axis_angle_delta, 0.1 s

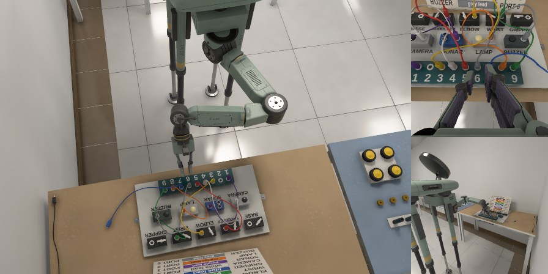R 668 -241 111, 63 -3 -78, -4 -100 0, 20. Base. Camera 1126 -355 1533, -38 15 -92, 24 97 6

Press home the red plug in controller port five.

position: 0.2 2.7 -0.3; rotation: -0.09 -1.00 0.00 0.5
base: 0.0 0.0 0.0
